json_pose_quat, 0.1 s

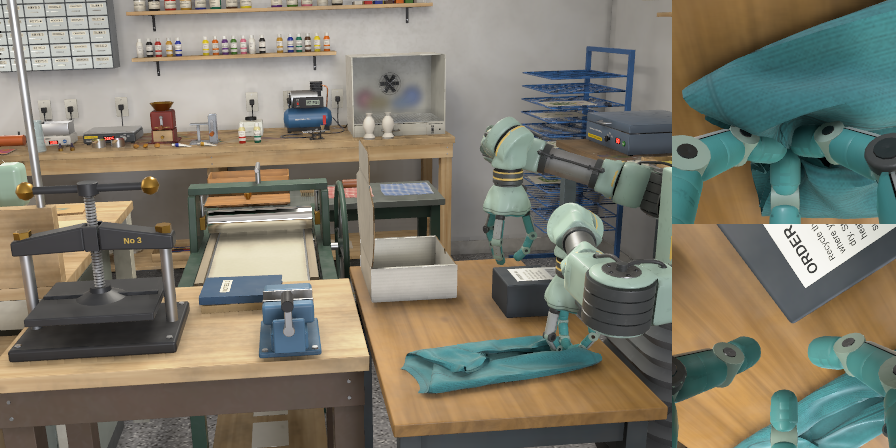R 418 -147 143, 0 0 -100, -41 91 0, 34, tips 0 -25 147, 22 13 146, -22 13 147. L 351 43 13, 0 -1 -100, 91 41 -1, 1, tips 0 12 143, 6 -4 140, -5 -2 139. Base. Camera 853 1266 622, -6 -96 -27, -100 7 -3
{"right": {"position": [0.418, -0.147, 0.143], "rotation": [0.001, -0.212, 0.977, 0.000], "gripper": 0.034, "thumb": [0.000, -0.025, 0.147], "index": [0.022, 0.013, 0.146], "middle": [-0.022, 0.013, 0.147]}, "left": {"position": [0.351, 0.043, 0.013], "rotation": [0.000, -0.545, -0.839, 0.004], "gripper": 0.001, "thumb": [0.000, 0.012, 0.143], "index": [0.006, -0.004, 0.140], "middle": [-0.005, -0.002, 0.139]}, "base": [0.000, 0.000, 0.000]}

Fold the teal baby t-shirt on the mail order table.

{"right": {"position": [0.419, -0.147, 0.143]}, "left": {"position": [0.352, 0.044, 0.010], "gripper": 0.000, "thumb": [0.000, 0.005, 0.142], "index": [0.001, -0.001, 0.140], "middle": [-0.001, -0.001, 0.140]}}
